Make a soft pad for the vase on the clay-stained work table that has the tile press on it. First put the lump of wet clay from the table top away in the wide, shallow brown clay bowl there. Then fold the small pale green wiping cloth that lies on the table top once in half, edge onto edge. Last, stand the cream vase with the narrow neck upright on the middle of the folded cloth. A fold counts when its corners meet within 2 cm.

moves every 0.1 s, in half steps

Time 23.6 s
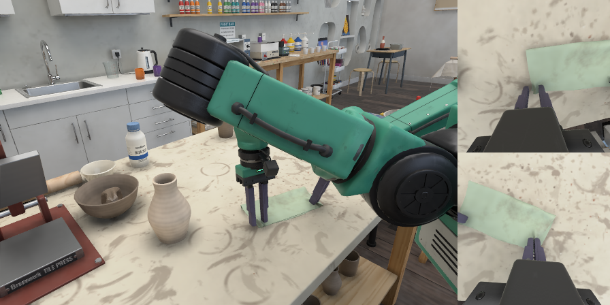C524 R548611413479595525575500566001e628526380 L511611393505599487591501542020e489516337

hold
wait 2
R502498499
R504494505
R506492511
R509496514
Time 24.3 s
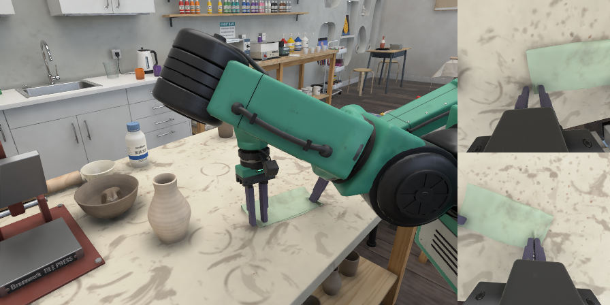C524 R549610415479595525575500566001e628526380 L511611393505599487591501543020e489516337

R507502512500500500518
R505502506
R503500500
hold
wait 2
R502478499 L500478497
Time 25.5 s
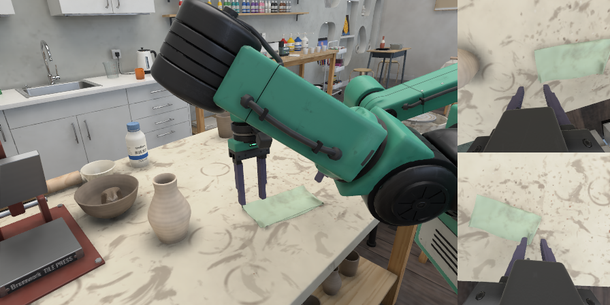C524 R556594418479595524576500565027e637518379 L506593392505599490591500541041e492509328

R593456512492516493500 L438422491508508504500
R597462514492516493507 L434424492508508504519
R597464514491514495500 L430428493508508504500
R597464514491514495506e557484485 L426434491507510505504
R597464514492514493500 L417446487507508505500
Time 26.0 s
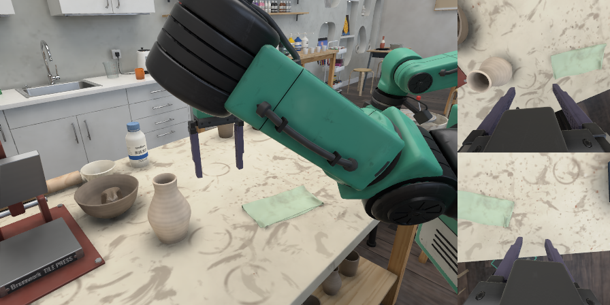C524 R580583422486597519584501554047e654513376 L487573391502600498594499533080e494507318

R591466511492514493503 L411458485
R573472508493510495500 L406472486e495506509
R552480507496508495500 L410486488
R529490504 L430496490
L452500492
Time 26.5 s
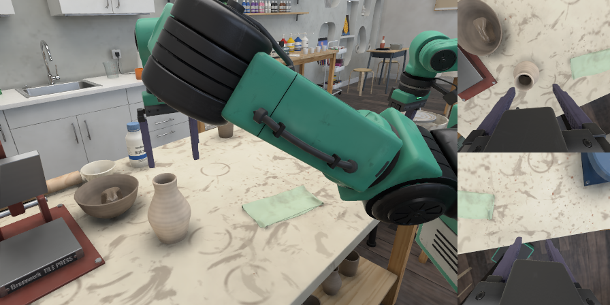C524 R597577424491598516588500547050e664512373 L465567388501600500595499532080e492509319

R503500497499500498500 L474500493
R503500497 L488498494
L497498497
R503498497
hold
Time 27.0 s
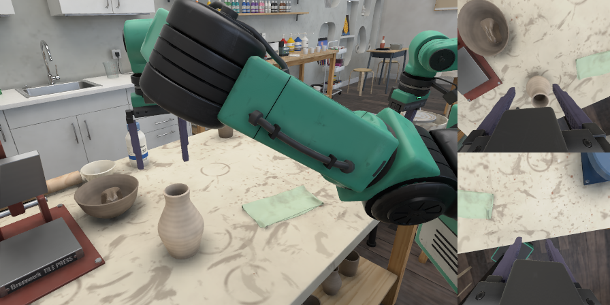C524 R597577424492598516588500547050e663512373 L461567388501600500595499532080e491510319

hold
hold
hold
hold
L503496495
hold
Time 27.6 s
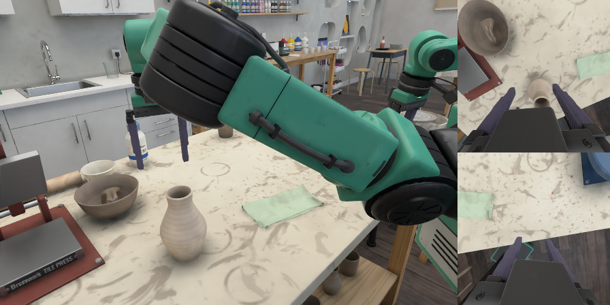C524 R597577424492598516588500547050e663512373 L461567387500600500595500532080e491510319

hold
hold
L516502479
L532508456
L545512438
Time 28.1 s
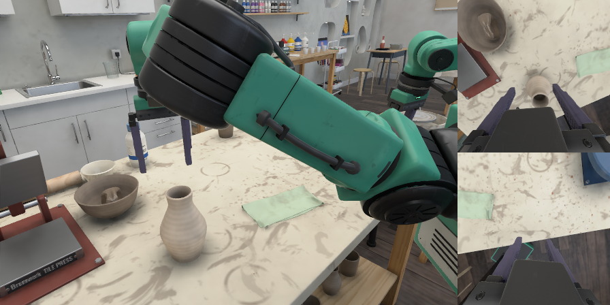C524 R597577425492598515588500547050e663512373 L464568383500600500595500532080e493508314

L549520430500502500500e523500430
L535540451e511512453
L515556480500500500496
L503560497
L501550502
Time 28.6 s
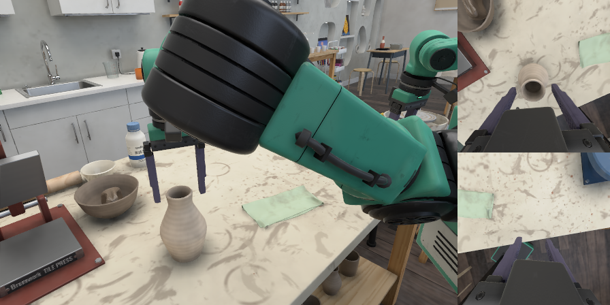C524 R597577424492598516588500547050e663512373 L470580374500600500595500532076e496510304

L503528497
hold
L503496495
L503496497500500500460
L500498500500500500460
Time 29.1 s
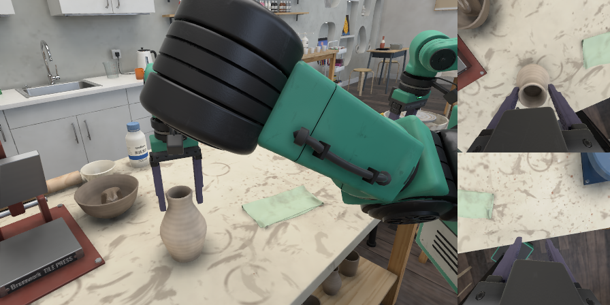C524 R597577424492598516588500547050e663512373 L471584373500600500595500532061e496510304

L500500500500500500460
L502500499500500500490
L502496499500500500490
L502484499498500501490
L502468499
